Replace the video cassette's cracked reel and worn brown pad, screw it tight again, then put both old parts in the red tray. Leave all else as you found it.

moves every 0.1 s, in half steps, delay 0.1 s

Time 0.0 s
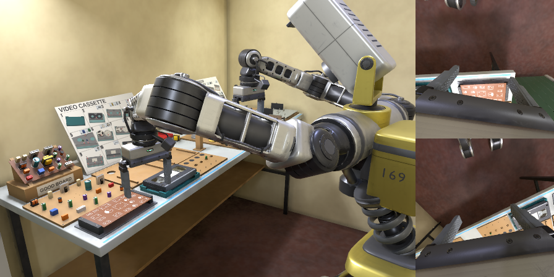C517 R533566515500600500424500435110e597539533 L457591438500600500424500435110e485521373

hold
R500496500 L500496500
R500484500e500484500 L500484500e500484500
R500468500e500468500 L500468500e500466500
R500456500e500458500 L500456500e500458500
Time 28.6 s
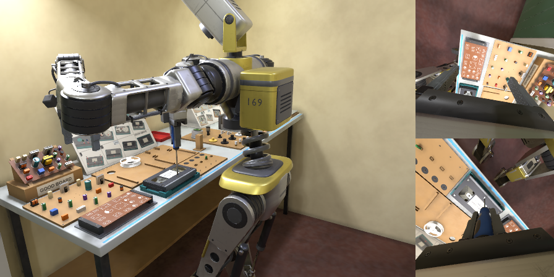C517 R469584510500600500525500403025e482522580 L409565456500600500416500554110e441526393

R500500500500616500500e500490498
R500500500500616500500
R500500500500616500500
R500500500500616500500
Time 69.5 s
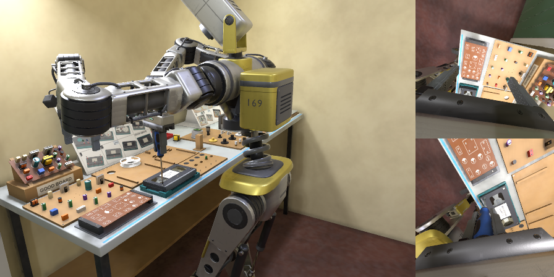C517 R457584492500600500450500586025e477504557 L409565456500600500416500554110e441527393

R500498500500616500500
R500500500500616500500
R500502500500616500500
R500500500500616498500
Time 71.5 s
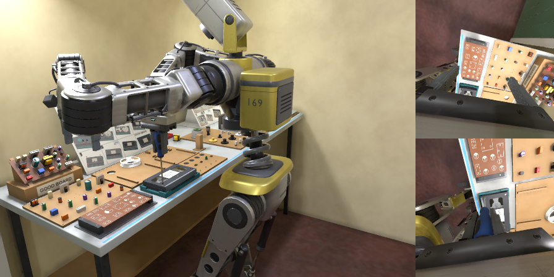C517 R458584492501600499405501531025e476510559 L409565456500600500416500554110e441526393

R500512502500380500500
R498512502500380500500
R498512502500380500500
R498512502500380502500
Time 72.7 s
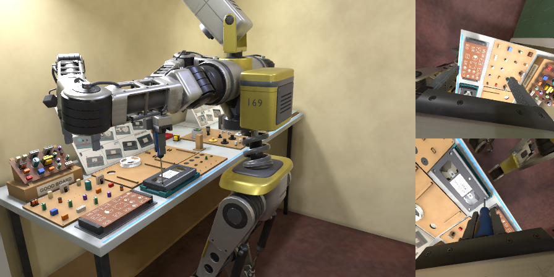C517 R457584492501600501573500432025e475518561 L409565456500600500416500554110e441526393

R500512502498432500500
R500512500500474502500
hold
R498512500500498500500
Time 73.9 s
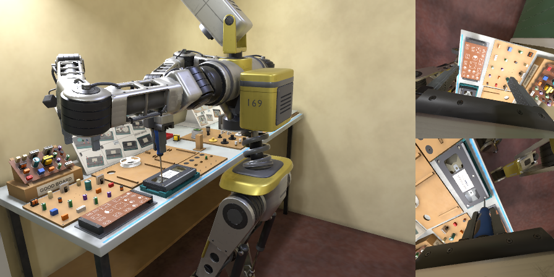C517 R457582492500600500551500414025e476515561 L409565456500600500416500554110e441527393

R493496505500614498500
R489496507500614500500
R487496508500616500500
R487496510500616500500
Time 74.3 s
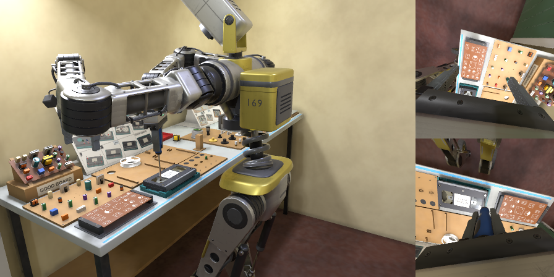C517 R455581494501600500465500406025e476513561 L409565456500600500416500554110e441527393

R484496512500616500500
R482496512500616502500
R480498512500616502500
R480500514500614500500
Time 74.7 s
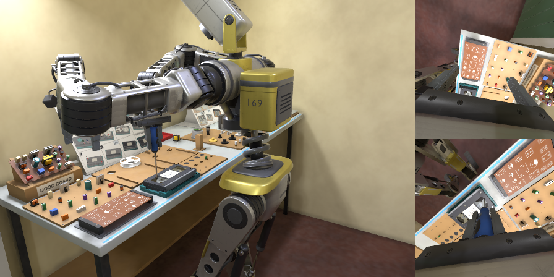C517 R451581496500600500405500468025e477510562 L409565456500600500416500554110e441527393

R480500514500614500500e502484496
R480500512500616500500e503482494
R480502512500616500500e503482494
R480502512500614500500
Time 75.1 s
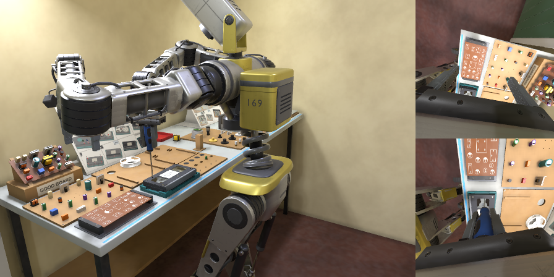C517 R447581499500600500415500553025e477506561 L409565456500600500416500554110e441526393

R482502512500614500500
R485502510500616500500
R485504510502616500500
R487504508502614500500
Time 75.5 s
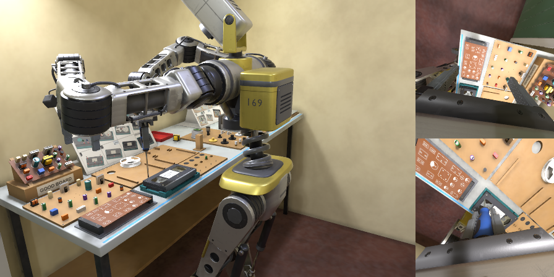C517 R443582502500600500488500599025e478503560 L409565456500600500416500554110e441526393

R489504507500614500500
R491504505500616500500
R496504503500616500500e506474481
R498506500500616500500
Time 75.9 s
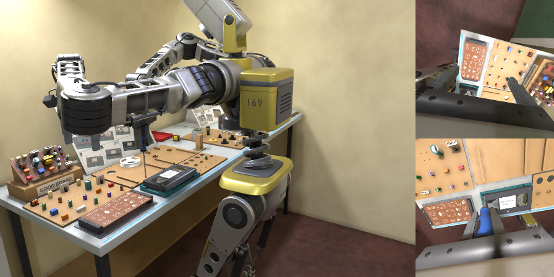C517 R441583503500600500569500572025e479499557 L409565456500600500416500554110e441527393

R500508500500614500500e501494492
R500510500500606500500e498502496
R502514500500566500500
R500514500500522500500
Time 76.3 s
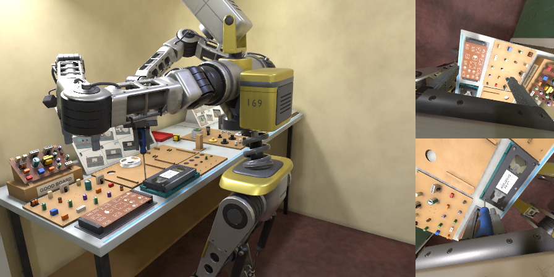C517 R441585503500600500600500508025e479498555 L409565456500600500416500554110e440527393

R500514500500504500500
R500516500500492500500
R502516500500450500500
R502516500500404500500
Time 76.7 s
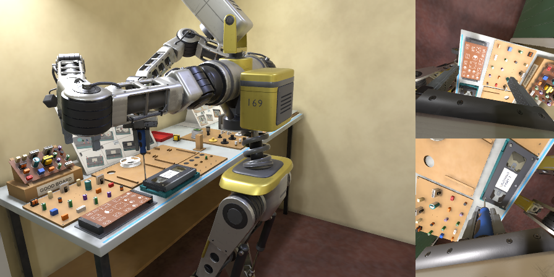C517 R441585503500600500598500522025e479499555 L409565456500600500416500554110e441527393

R502516500500384498500
R502516502500380498500
R502516502500380500500
R502516504500380500500
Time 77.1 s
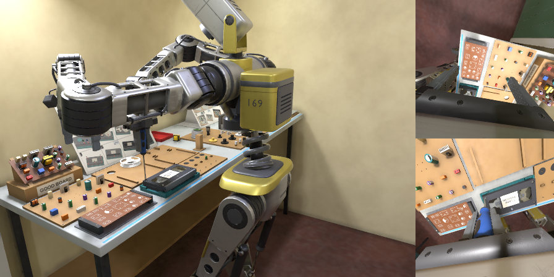C517 R441585502500600500545500589025e478504559 L409565456500600500416500554110e441527393

R502516504500380500500
R502516504502380500500
R500516504502380500500
R500516504502380500500
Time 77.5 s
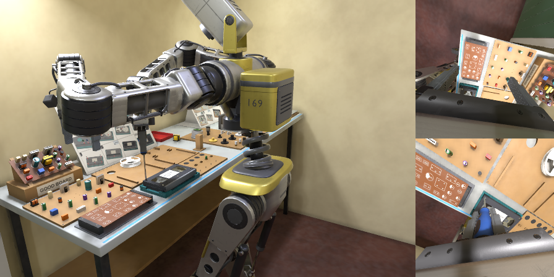C517 R441585502500600499458501591025e477509562 L409565456500600500416500554110e441527393

R500516504502382500500
R498516504502382500500
R498516504500380500500
R498516504500380500500
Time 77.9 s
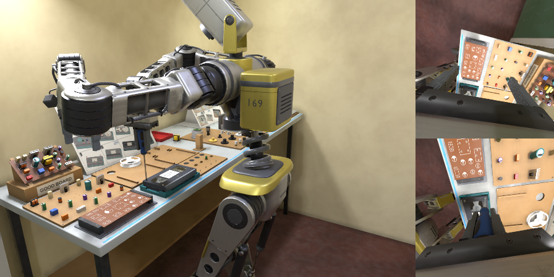C517 R441585503501600499403501525025e477513563 L409565456500600500416500554110e441527393

R498516504500380502500
R498516504500380502500e500512504
R498516502500380502500
R498514502500380502500
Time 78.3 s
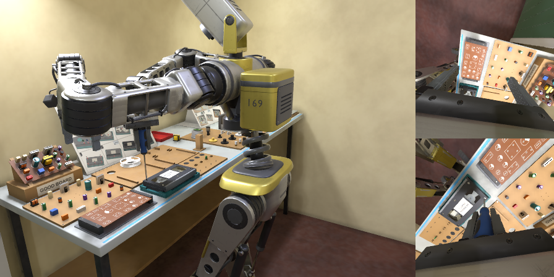C517 R441585503501600500421501439025e476515564 L409565456500600500416500554110e441527393

R498516502500380502500
R498516502500382502500
R498516500500382502500
R498516500500380500500
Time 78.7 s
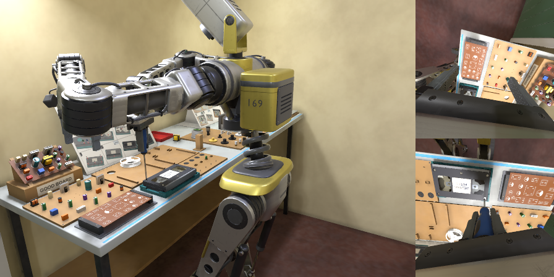C517 R441585503501600500497500400025e476518564 L409565456500600500416500554110e440527393

R498516500500380500500
R498516502498388500500
R498516502498430500500
hold
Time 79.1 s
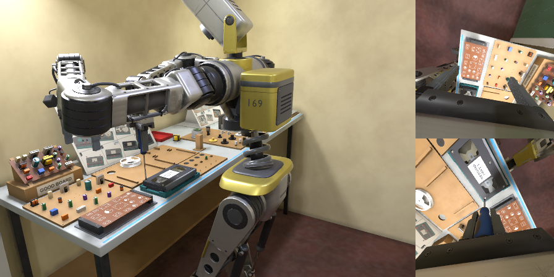C517 R441585503501600500565500424025e476519564 L409565456500600500416500554110e440527393

R500516500500494502500
hold
hold
R498506500
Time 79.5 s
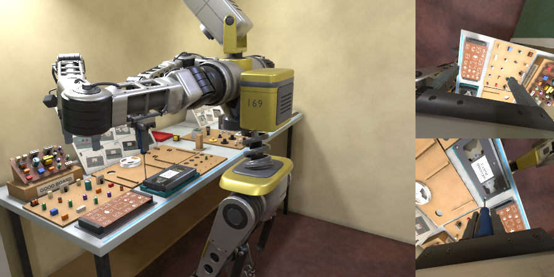C517 R441585503500600501567501426025e476519565 L409565456500600500416500554110e440527393

R498498500498506500500
R498496500498548500500
R500496500500592500500
R500498502502612500500e500484496
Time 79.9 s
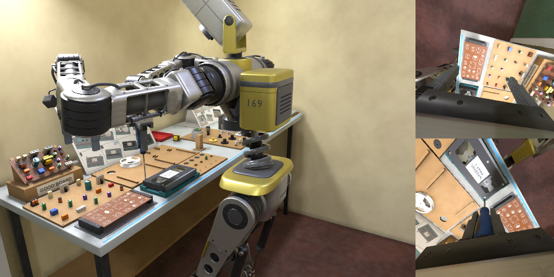C517 R441584503500600500536500407025e476519565 L409565456500600500416500554110e440527393

R500500500500616500500
R500500500500618500500
R502500502500618500500
R502500502500616500500
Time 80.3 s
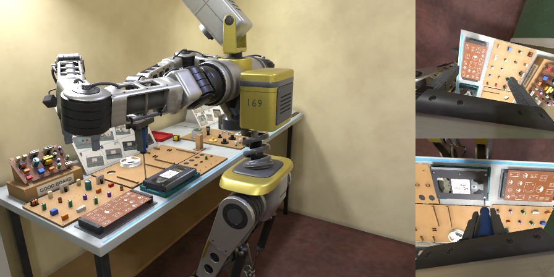C517 R441584503500600500449500414025e476516564 L409565456500600500416500554110e440527393

R500500500500616500500
R500500500500616500500e501482494
R502500500500616500500
R500498500500616500500
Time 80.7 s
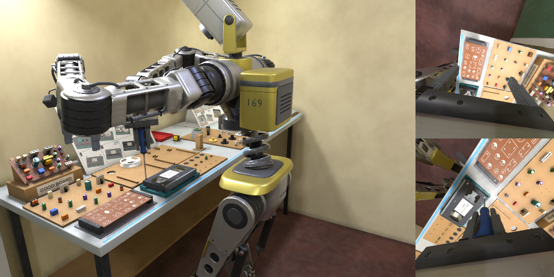C517 R441584503500600500403500475025e477513564 L409565456500600500416500554110e441527393

R500500500500616500500
R500500500500618500500
R502500498500618500500
R502500500502616500500
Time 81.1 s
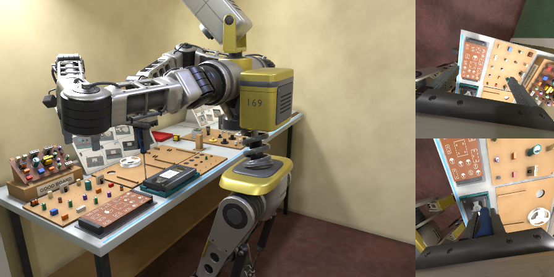C517 R441584503500600500427501569025e477509562 L409565456500600500416500554110e441527393

R500500500502616500500
R500500498500616500500e504474486
R500498498500616500500
R500498500500616500500
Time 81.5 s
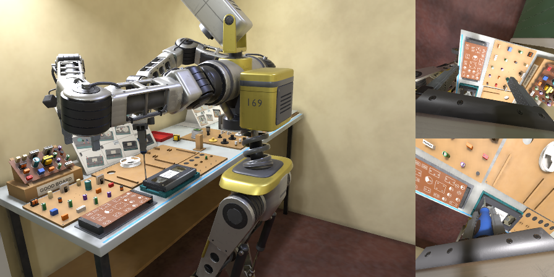C517 R441584503500600500496500600025e477506560 L409565456500600500416500554110e441527393

R498500500500616500500
R498500500500616500500
R500500500502618500500
R500500500500618500500e503490492
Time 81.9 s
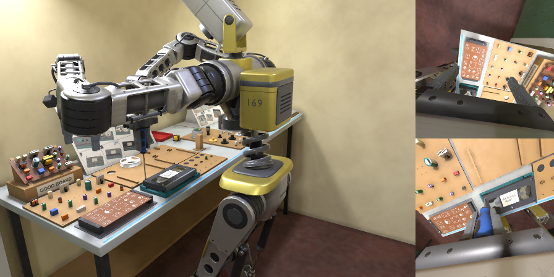C517 R441584503500600500583500556025e479499556 L409565456500600500416500554110e441527393

R500500500500608500500
R500508500500566500500
R500512500500514500500
R502512500500454500500
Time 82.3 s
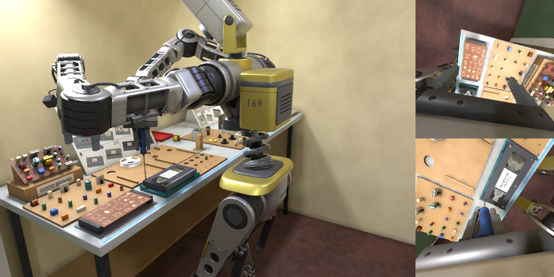C517 R441585503500600501600500509025e479498555 L409565456500600500416500554110e440527393

R502512500500406500500
R502512500500384498500
R502512500500380498500
R502512502498380498500
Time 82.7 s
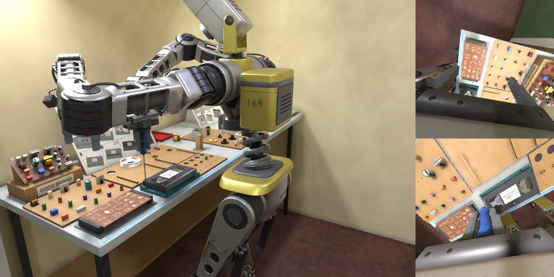C517 R441585502499600501563500577025e478503558 L409565456500600500416500554110e441527393

R502512502498380498500
R502512502500380498500
R502512502500380500500
R502512504500380500500
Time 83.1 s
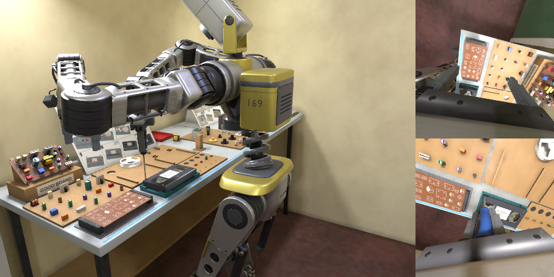C517 R441585502500600500479500598025e477508561 L409565456500600500416500554110e441527393

R500512504500382500500
R500512504502382498500
R500512504502380500500
R500512504502380500500
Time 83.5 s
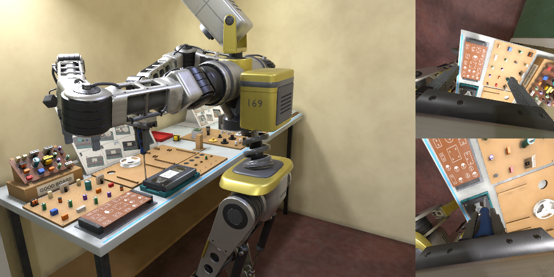C517 R441585503500600499411501545025e477512563 L409565456500600500416500554110e441527393

R500512504502380500500
R498512504500380500500
R498512504500380500500
R498512502500382500500
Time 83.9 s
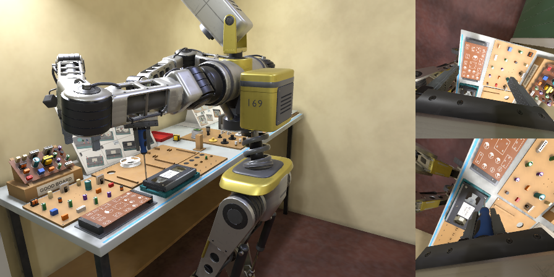C517 R441585503501600499409501458025e476516564 L409565456500600500416500554110e441527393

R498512502500382502500
R498512502500380502500e500506502
R496512502500380502500e500508502
R496512500500380502500
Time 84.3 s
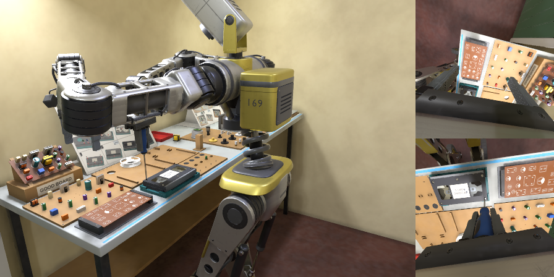C517 R441585503501600500476500403025e476517564 L409565456500600500416500554110e441527393

R498510500500380502500
R498510500500380502500
R498510500500390502500
R498510500500430502500
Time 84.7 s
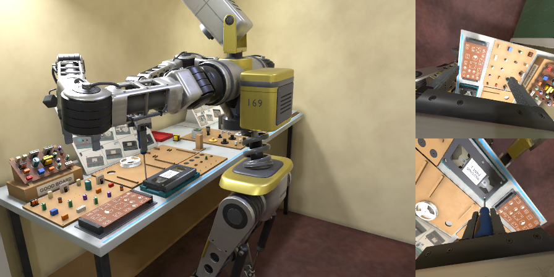C517 R441585503501600501559500419025e476519564 L409565456500600500416500554110e441527393

hold
hold
hold
R498504500
R498498500500506500500
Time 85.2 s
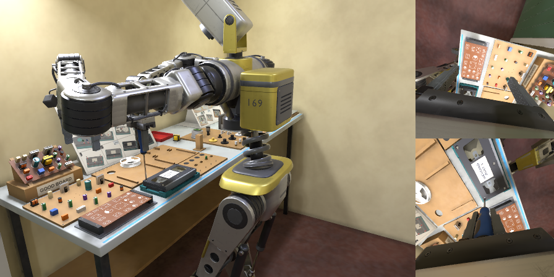C517 R441585503501600501567500426025e476519564 L409565456500600500416500554110e441527393

R498496500500548500500
R500498500500592502500
R502500502500612502500
R502498502500616500500
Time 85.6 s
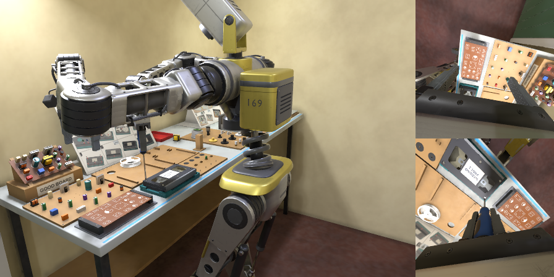C517 R441584503500600500515500401025e476518565 L409565456500600500416500554110e441527393

R500498502498616500500
R500500500500616500500e502482498
R500500502500616500500
R500500500500618500500
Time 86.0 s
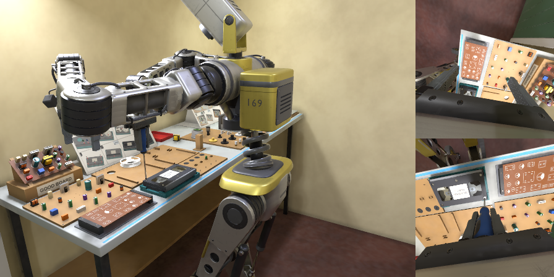C517 R441584503500600500432500426025e476515564 L409565456500600500416500554110e441527393

R502500502500618500500
R502500500500616500500
R502500500500616500500
R502500500500616500500
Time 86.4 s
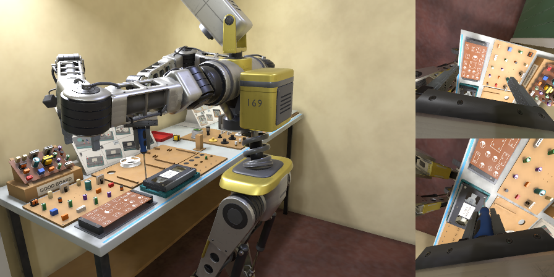C517 R441584503500600500400500507025e477513564 L409565456500600500416500554110e441527393

R502500500500616500500
R500498500500616500500
R500498498500616500500
R500500498500618500500e501478488
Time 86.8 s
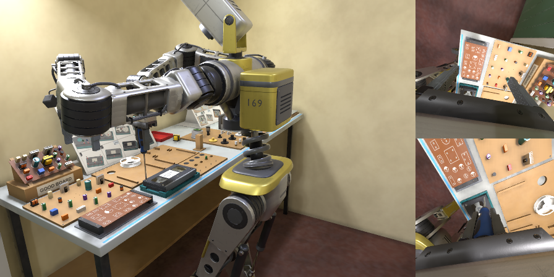C517 R442584503500600500443500582025e477510563 L409565456500600500416500554110e441527393

R500502498502618500500
R500500498502616500500
R500500498500616500500
R498500500500616500500
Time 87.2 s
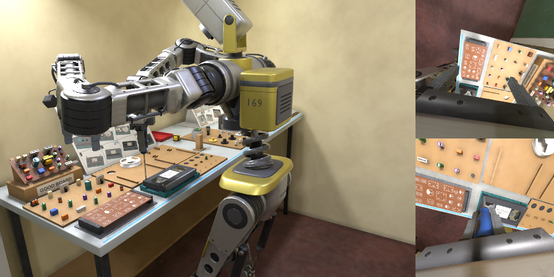C517 R442584503500600500529500596025e478505560 L409565456500600500416500554110e441527393

R498500500500616500500
R500500500500616500500
R500500498500616500500
R500500498500608500500e507472477
